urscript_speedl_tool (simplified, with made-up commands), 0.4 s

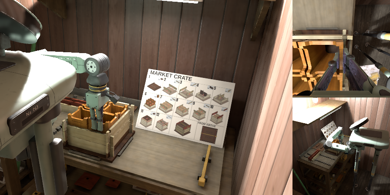R -157 511 852, 0 100 0, -34 0 -94, 7. Base. Camera 663, 2 41 91, 100 -6 0

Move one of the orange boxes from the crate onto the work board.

speedl(in_tool([0.000, 0.000, -0.016, 0.00, 0.00, 0.00]), a=5)
rq_move(255)
set_base([0.000, 0.000, 0.000])
